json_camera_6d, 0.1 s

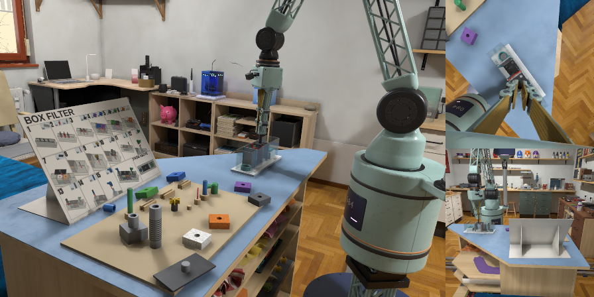R 154 -82 1376, -7 96 28, -26 -28 92, 10. Base. Camera 465, 6 -96 -29
{"arm": {"position": [0.154, -0.082, 1.376], "rotation": [-0.962, 0.012, -0.272, -0.264, -0.283, 0.922], "gripper": 0.010}, "base": [0.000, 0.000, 0.000]}

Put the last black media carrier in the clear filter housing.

{"arm": {"position": [0.154, -0.077, 1.377], "rotation": [-0.962, 0.011, -0.272, -0.264, -0.284, 0.922], "gripper": 0.000}, "base": [0.000, 0.000, 0.000]}
